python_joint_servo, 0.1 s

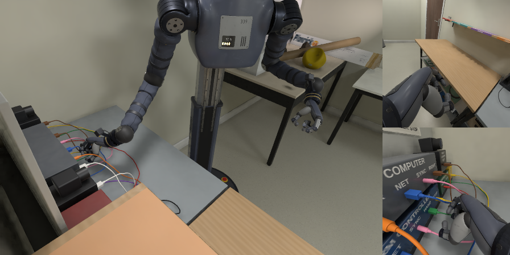R joints -27 10 27 89 -40 -70 154, 168 -616 74, 31 -59 -74, -83 -55 8, 10, tips 18 29 106, 17 65 108, 6 44 74, -10 40 66, -21 39 59. L joints -39 17 23 130 69 -51 13, 336 240 268, 19 -74 -64, -97 -25 0, 11, tips 18 -29 107, 17 -65 108, 6 -43 74, -10 -40 66, -21 -39 59. Torso joints 882. Base. Camera 952 -365 786, -78 21 -59, 22 97 6
right.servo_j([-0.463, 0.174, 0.477, 1.552, -0.691, -1.218, 2.681])
right.gripper.move(0.010)
right.move_thumb(0.018, 0.029, 0.106)
right.move_index(0.017, 0.065, 0.108)
right.move_middle(0.006, 0.044, 0.074)
right.move_ring(-0.010, 0.040, 0.066)
right.move_little(-0.021, 0.039, 0.059)
left.servo_j([-0.682, 0.305, 0.398, 2.272, 1.197, -0.882, 0.233])
left.gripper.move(0.011)
left.move_thumb(0.018, -0.029, 0.107)
left.move_index(0.017, -0.065, 0.108)
left.move_middle(0.006, -0.043, 0.074)
left.move_ring(-0.010, -0.040, 0.066)
left.move_little(-0.021, -0.039, 0.059)
torso.move(0.882)
base.move(0.000, 0.000, 0.000)

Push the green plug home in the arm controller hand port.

right.servo_j([-0.471, 0.173, 0.462, 1.566, -0.691, -1.234, 2.689])
right.move_thumb(0.018, 0.028, 0.106)
left.move_index(0.017, -0.066, 0.108)
left.move_middle(0.006, -0.044, 0.074)
left.move_ring(-0.010, -0.041, 0.066)
